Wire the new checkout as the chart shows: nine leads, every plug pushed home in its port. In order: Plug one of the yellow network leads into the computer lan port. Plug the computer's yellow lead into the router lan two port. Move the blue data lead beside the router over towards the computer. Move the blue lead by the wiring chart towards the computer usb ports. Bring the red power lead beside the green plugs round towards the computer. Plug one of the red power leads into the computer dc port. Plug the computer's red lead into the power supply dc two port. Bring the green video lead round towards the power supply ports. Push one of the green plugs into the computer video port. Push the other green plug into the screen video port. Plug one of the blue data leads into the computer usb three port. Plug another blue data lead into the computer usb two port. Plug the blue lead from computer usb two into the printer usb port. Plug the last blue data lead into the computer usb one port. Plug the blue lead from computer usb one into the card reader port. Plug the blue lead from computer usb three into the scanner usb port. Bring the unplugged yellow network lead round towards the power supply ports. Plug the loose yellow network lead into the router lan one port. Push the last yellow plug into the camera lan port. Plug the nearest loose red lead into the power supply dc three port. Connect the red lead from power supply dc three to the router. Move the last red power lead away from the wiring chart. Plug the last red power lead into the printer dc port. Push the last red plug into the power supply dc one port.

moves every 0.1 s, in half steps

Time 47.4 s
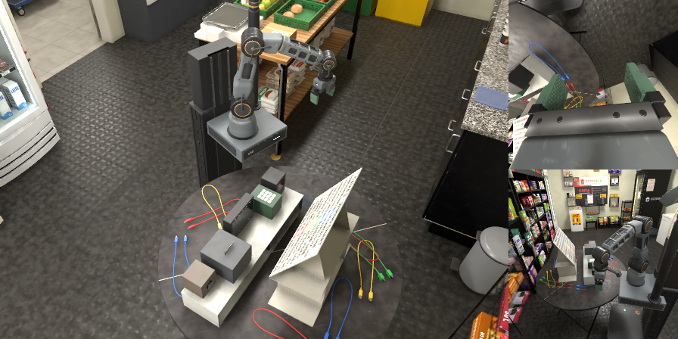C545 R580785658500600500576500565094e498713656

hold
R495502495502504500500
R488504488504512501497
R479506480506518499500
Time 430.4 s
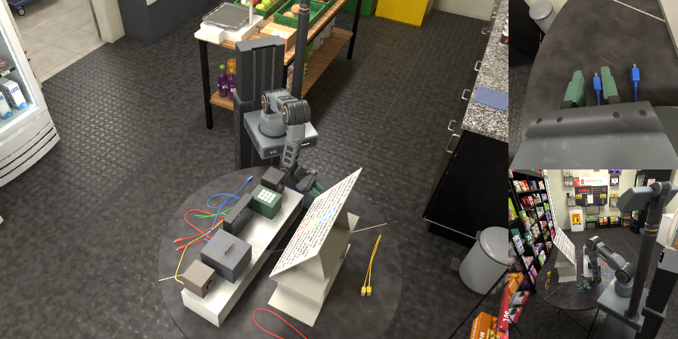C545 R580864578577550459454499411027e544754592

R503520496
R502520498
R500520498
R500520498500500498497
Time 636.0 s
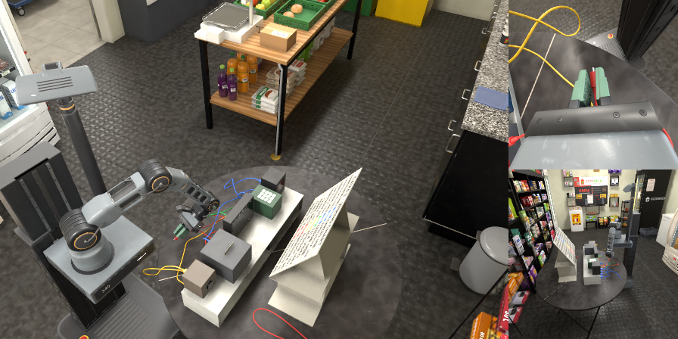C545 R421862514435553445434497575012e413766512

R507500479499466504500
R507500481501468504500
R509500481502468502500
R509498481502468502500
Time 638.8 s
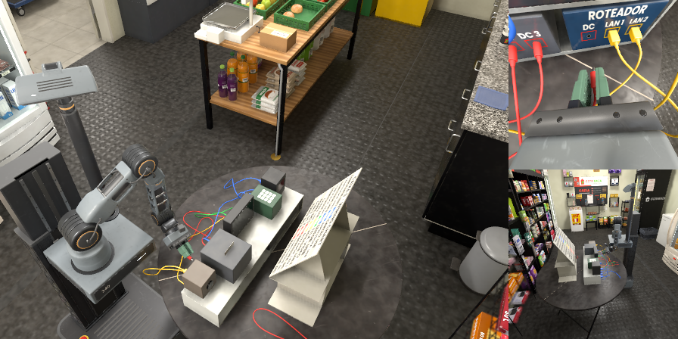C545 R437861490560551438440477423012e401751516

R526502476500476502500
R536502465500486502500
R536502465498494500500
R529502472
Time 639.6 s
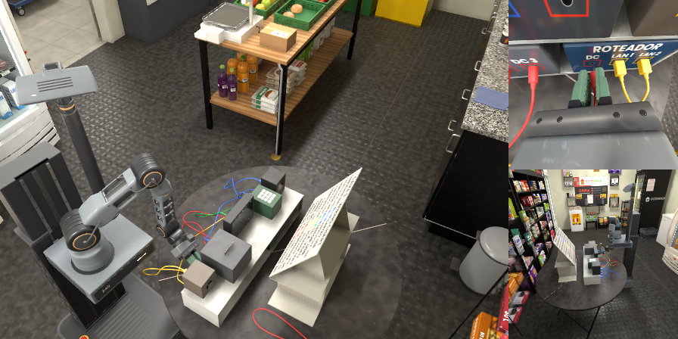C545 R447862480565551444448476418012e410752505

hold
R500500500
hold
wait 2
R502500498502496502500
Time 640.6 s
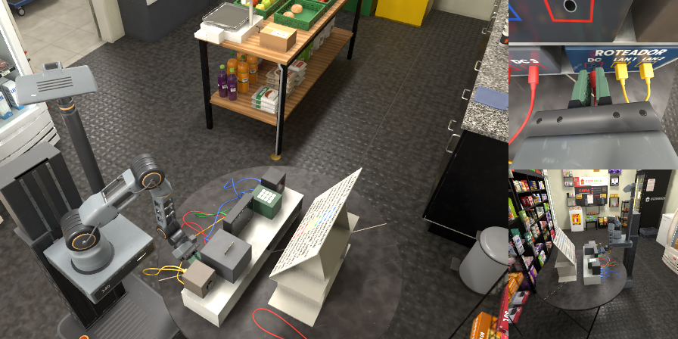C545 R449862479566554448452476415012e410751503

R505500497
R505498497
R507500497
R509500497
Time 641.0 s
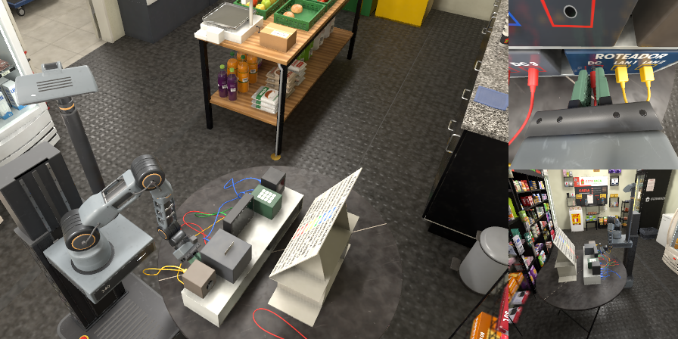C545 R450862479566554448453476415012e411751502

R509500497
R509500495
R511500496
R513500494
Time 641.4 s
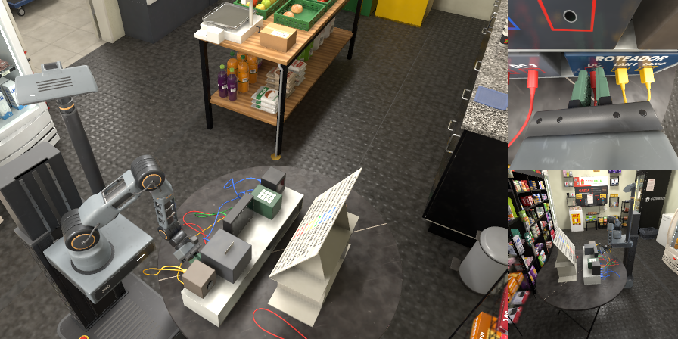C545 R450862478566554448453476415012e411751501

R513500494
R513500494
R513500496
R511500496
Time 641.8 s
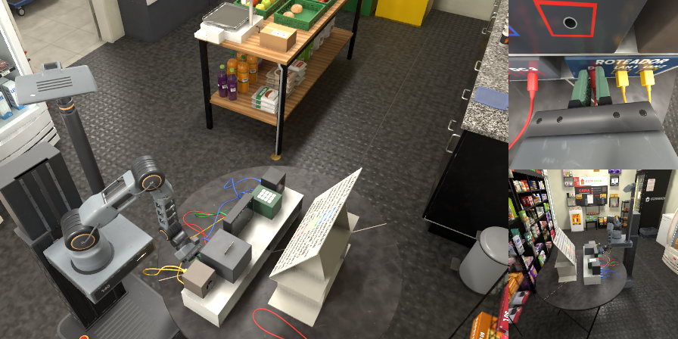C545 R451862478566555448453476415012e411751500

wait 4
R509500497
R506500499
R504500501
R502500500
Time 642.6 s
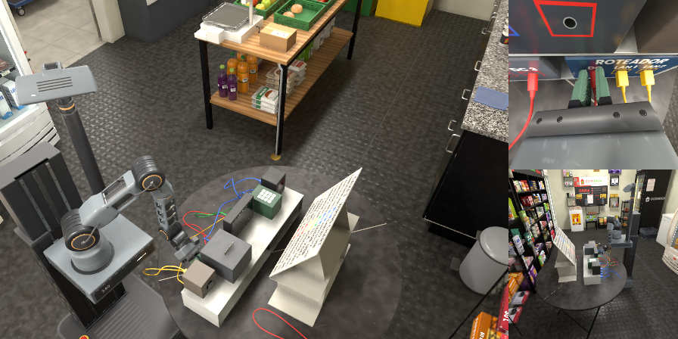C545 R451862478566554448453476415012e411751500

R500502502
hold
R497502504
hold
hold
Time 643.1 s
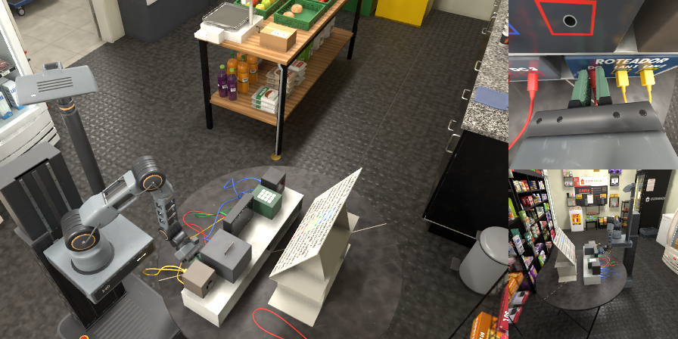C545 R451862478566553447452476415012e411751501

hold
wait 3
R498500502502498500515
R500502502502498500510
hold
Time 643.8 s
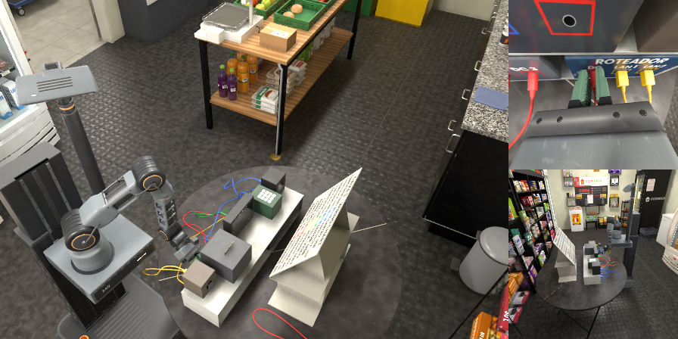C545 R451862478567553448453476415012e411751501

R500502502500500502500
hold
hold
hold
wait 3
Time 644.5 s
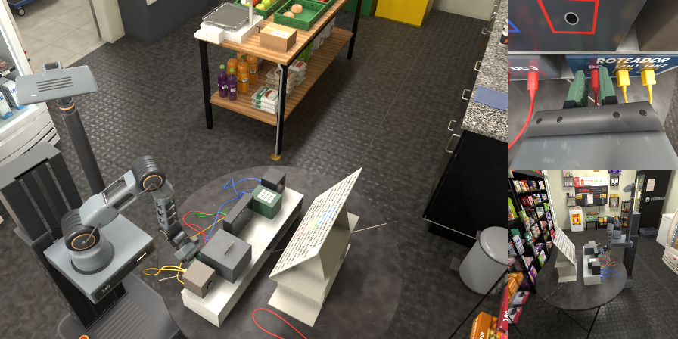C545 R451862478566554448453476415022e411751501

R486486510
R474472520502502500500
R468458525506508503500
R464450523509516506503
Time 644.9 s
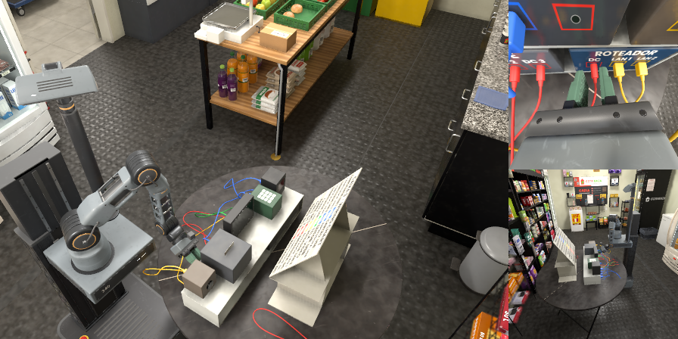C545 R446857482564555447451477416022e406745503

R467442517511522506500
R471438514515526508500
R479438505517528509500
R486438496517530509496
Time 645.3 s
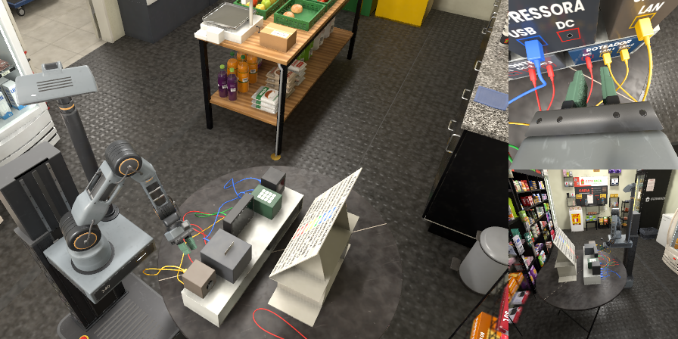C545 R440843485551564443437483424025e393731499

R495440483517530507500
R504440474517528505500
R509440469519528505500
R511440467519528505500
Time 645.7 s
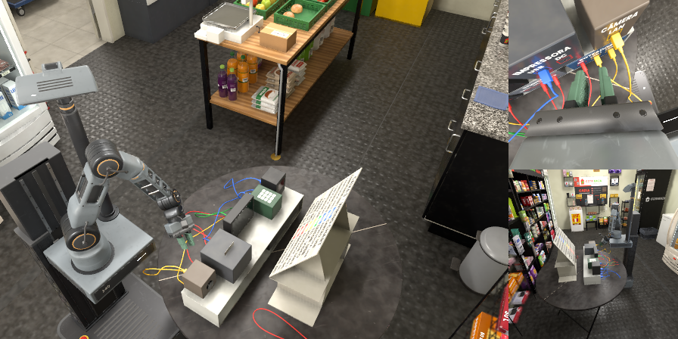C545 R440830480535575443422489438021e383721487

R511440467517528507500
R511442467517528507500
R518450464517528505500
R524460461520526503500
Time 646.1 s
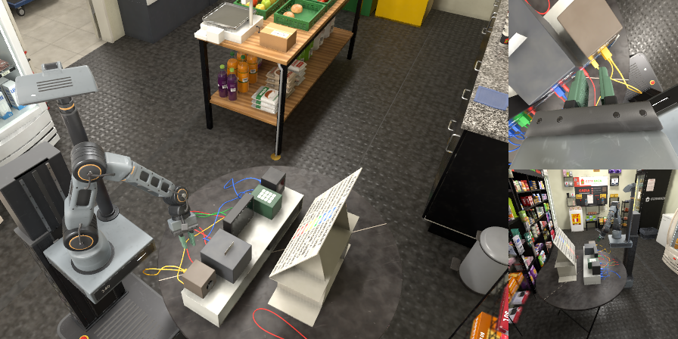C545 R443818472520583449411494454021e376717478

R533470461520526501500
R539482460520526501500
R547496457520526501500
R556504452522524500500
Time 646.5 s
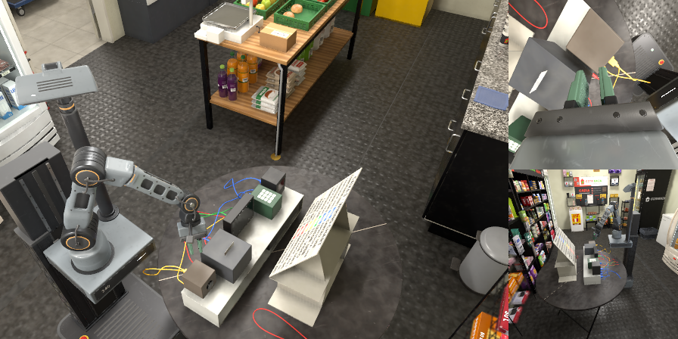C545 R451813463510591460404499473021e379717474

R559510451523524498500
R561512451523524498500
R559510451522524500500
R557508450522524500500
